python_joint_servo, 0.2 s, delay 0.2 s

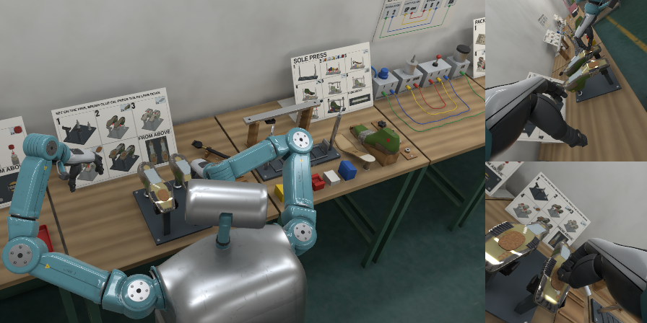R joints 124 30 -84 132 68 -100 101, 453 -77 199, 18 1 -98, 98 -4 18, 0, tips 14 43 123, 21 49 125, 5 48 124. L joints 117 54 -66 85 -65 93 157, 513 260 293, 0 0 -100, -42 91 0, 85, tips 15 3 125, 21 -97 125, 4 -97 125. Torso joints 211. Base. Camera -572 400 1433, 60 -38 -70, -45 -89 9
right.servo_j([2.158, 0.530, -1.467, 2.307, 1.192, -1.742, 1.765])
right.gripper.move(0.000)
right.move_thumb(0.014, 0.043, 0.123)
right.move_index(0.021, 0.049, 0.125)
right.move_middle(0.005, 0.048, 0.124)
left.servo_j([2.047, 0.936, -1.157, 1.486, -1.143, 1.620, 2.733])
left.gripper.move(0.085)
left.move_thumb(0.015, 0.003, 0.125)
left.move_index(0.021, -0.097, 0.125)
left.move_middle(0.004, -0.097, 0.125)
torso.move(0.211)
base.move(0.000, 0.000, 0.000)

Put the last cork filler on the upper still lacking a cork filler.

right.servo_j([2.193, 0.528, -1.423, 2.279, 1.259, -1.764, 1.731])
right.move_thumb(0.018, 0.065, 0.112)
right.move_index(0.019, 0.033, 0.117)
right.move_middle(0.005, 0.042, 0.120)
left.move_middle(0.004, -0.098, 0.125)
